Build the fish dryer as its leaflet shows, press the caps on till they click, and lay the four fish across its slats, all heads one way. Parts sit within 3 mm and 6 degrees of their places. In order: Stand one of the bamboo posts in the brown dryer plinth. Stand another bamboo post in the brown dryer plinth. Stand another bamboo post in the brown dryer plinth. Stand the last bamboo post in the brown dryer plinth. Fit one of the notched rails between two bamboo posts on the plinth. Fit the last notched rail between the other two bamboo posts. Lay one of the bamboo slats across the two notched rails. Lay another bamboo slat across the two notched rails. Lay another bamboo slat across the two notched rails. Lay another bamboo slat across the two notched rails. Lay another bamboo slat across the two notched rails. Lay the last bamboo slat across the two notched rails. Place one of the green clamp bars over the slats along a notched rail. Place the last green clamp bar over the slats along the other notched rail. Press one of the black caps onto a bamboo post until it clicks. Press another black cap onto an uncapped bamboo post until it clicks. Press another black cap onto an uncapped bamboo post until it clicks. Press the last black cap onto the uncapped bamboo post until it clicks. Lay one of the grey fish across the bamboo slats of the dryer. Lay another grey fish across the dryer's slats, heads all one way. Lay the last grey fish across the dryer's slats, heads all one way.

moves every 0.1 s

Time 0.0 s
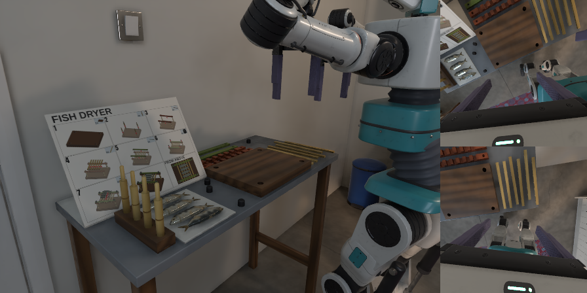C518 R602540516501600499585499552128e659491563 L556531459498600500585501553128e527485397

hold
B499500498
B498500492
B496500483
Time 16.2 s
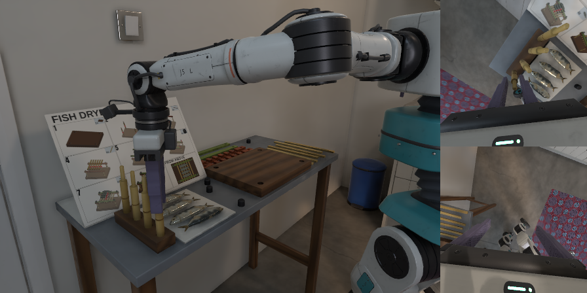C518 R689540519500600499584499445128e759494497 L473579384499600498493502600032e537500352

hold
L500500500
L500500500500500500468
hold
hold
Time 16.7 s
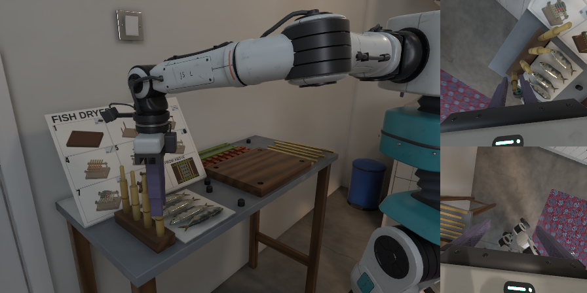C518 R689540519500600499584499445128e759494497 L473580384498600498494501600022e537500352

hold
hold
hold
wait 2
L501485500
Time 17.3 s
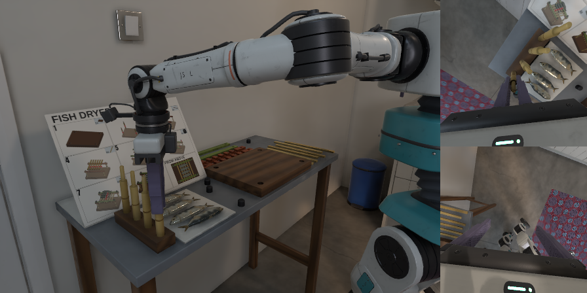C518 R689540519500600499584499445128e759494497 L473579384499600498494501600016e537500352

L502470500e502496498
L505459505
L511457513
L522471524
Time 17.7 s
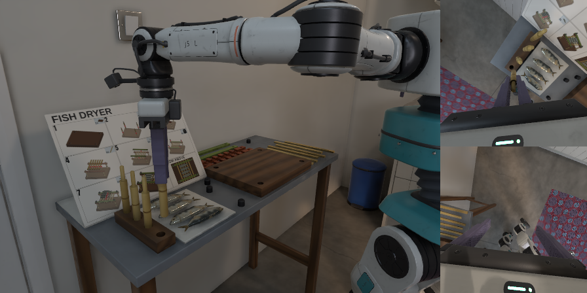C518 R689540519500600499584499445128e759494497 L476562388498600498493501600016e538497351

L533488534
L537498539
L538502540500500499500e498503501
L538503540
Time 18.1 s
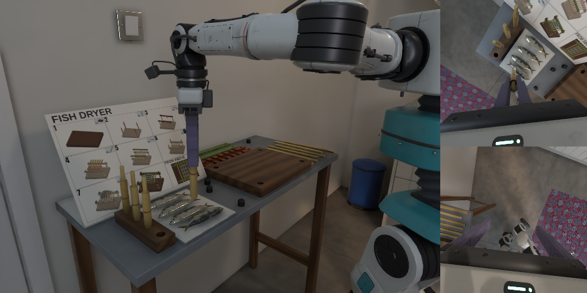C518 R689540519500600499584499445128e759494497 L492561405498600497494502600016e539496350

L537503540
L537502541
L537502541e484502515
L538504541e481504519
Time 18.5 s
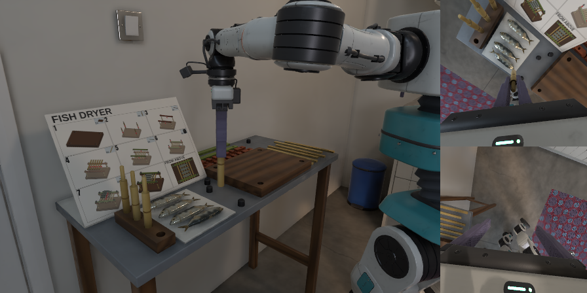C518 R690540519500600499584499445128e759494497 L508562423498600497493503600016e534496355

L539506541e479504521
L540506540e477503526
L541505540e474505534
L539504541e473506541
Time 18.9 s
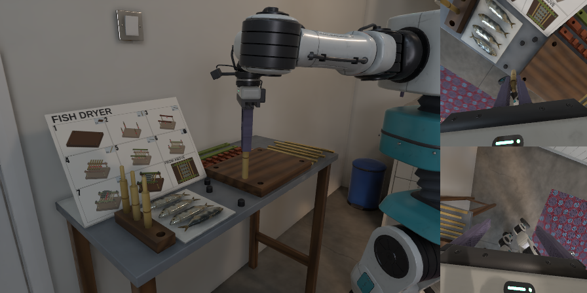C518 R689539519500600499584499445128e759494497 L525564441498600497494502600016e523498367

L537504541e474506546
L539504540e477509551
L541501539
L541501538
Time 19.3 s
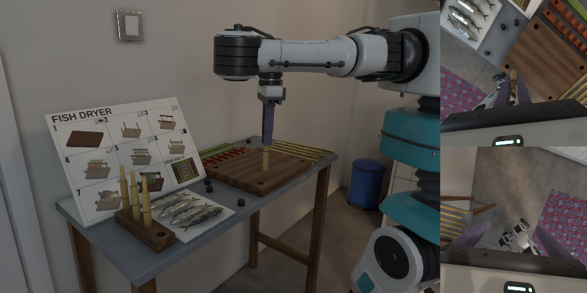C518 R689540519500600499584499445128e759494497 L543566459498600498494502600016e512501390

L540501539
L539502540e495508565
L538503540
L536504539
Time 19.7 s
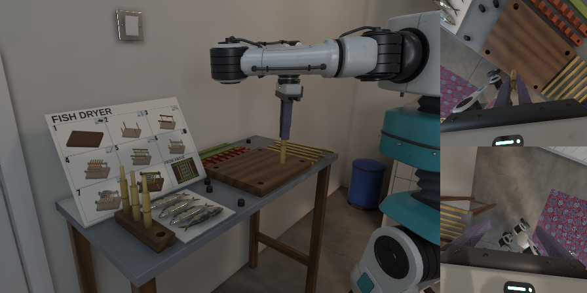C518 R689540519500600499584499445128e759494497 L559567477498600497493503600016e509505419

L537506538
L538504538
L538502537
L533503531
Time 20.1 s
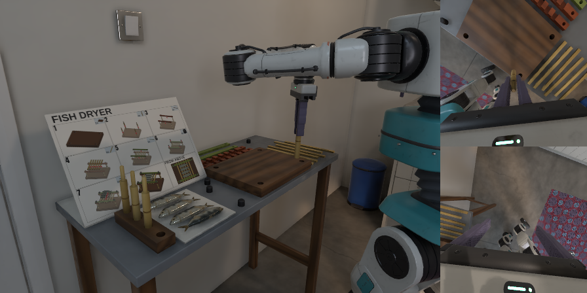C518 R689540519500600499584499445128e759494497 L576568493498600497494503600016e517509445

L525506524
L513506513
L504505504
L500504500
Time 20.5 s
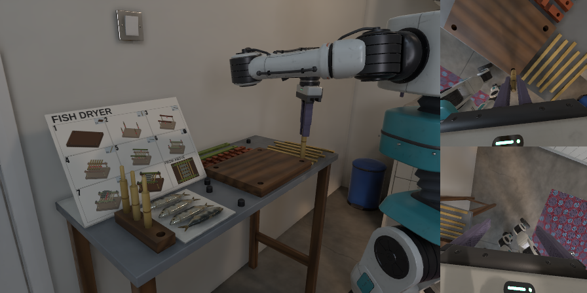C518 R689540519500600499584499445128e759494497 L581571498498600498493502600016e522511453

L499503499
hold
L500501500
hold
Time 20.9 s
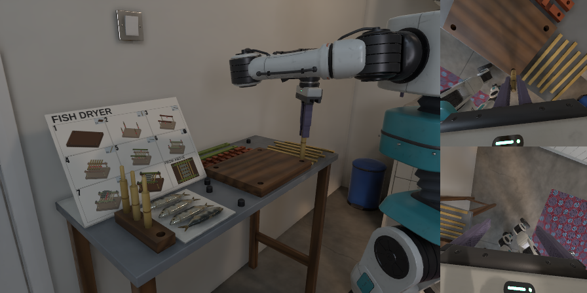C518 R689540519500600499584499445128e759494497 L580572498499600498494502600016e521511453

hold
L500504500
L500508500
L500509500
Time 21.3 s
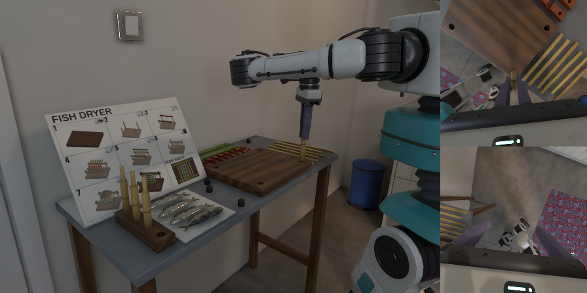C518 R689540519500600499584499445128e759494497 L580574498499600498494502600016e521512453

L499508500
L500505500
L500502500
hold
hold
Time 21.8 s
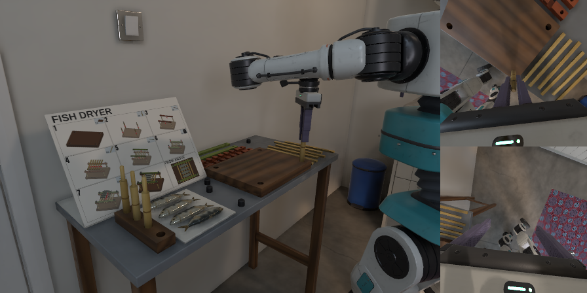C518 R689540519500600499584499445128e759494497 L580576498498600498494502600016e521513453

L500507499
L499512498500500500516
L499509499
hold
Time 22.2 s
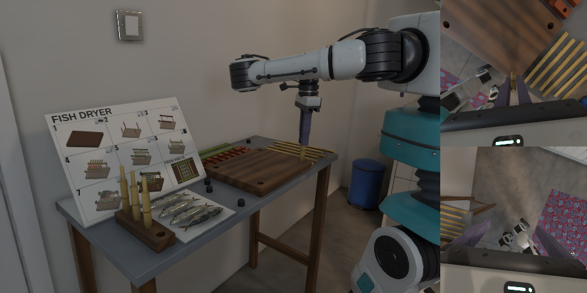C518 R689540519500600499584499445128e759494497 L580579498499600498494502600016e521515452

hold
hold
L500500500
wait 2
L499488500
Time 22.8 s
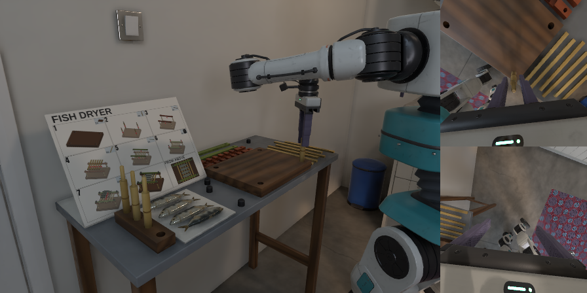C518 R689540519500600499584499445128e759494497 L580579498498600498494502600032e521515452

L498473499e498486500
L496461497e497481499
L492457493500501500500e495480495
L482464485500503500500e489483483
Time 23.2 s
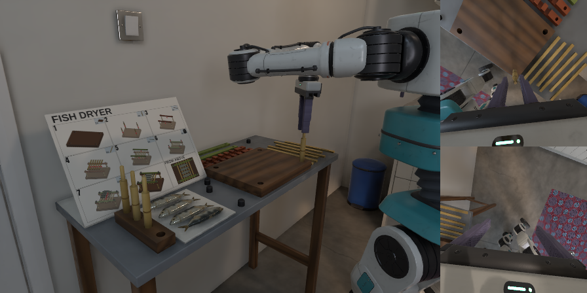C518 R690540519500600498584499445128e759494497 L578564496498600498494502600032e520507451

L472475476500506500500e482488467
L464487469499508500500
L461496466499508500500
L461501465499507500500
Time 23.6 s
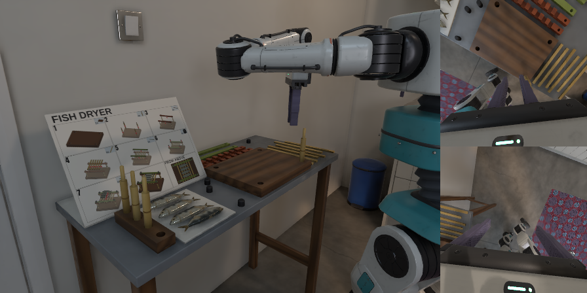C518 R689540519500600499584499445128e759494497 L563557483499600499505501600032e512504432

L461501465499507500500
L462501465499508501500
L462501466500508501500
L461502467499507500500
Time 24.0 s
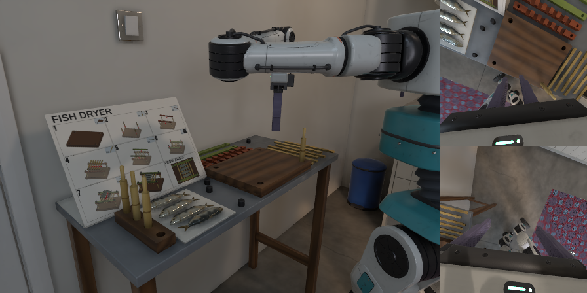C518 R689540519500600498584499445128e759494497 L546557468498600499516501599032e509502405

L460503467499507500500
L460503468500508501500
L460502469500508501500e514497454
L461502467499507500500
